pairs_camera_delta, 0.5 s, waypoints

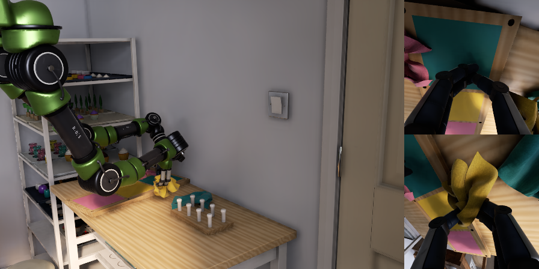R -169 197 1624, -18 88 44, 46 47 -75, 0, tips 0 -9 147, 12 2 144, -12 1 144. L -175 176 1798, 1 98 20, 73 13 -67, 0, tips 0 -5 141, 12 4 143, -12 4 143. Base. Camera 1383, -3 -98 -21

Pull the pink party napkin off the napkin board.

R: position x=+0 y=+0 z=+0 rotation rx=+0.1 ry=+0.0 rz=+0.0 thumb thumb_x=+0 thumb_y=+37 thumb_z=-25 index index_x=+0 index_y=-21 index_z=-11 middle middle_x=+0 middle_y=-20 middle_z=-13 | L: position x=+2 y=+17 z=+0 rotation rx=+0.6 ry=+0.1 rz=-0.6 thumb thumb_x=+0 thumb_y=+10 thumb_z=+5 index index_x=+0 index_y=-8 index_z=+3 middle middle_x=+0 middle_y=-8 middle_z=+4 | base forward=+0 left=+0 turn_left=+0.0
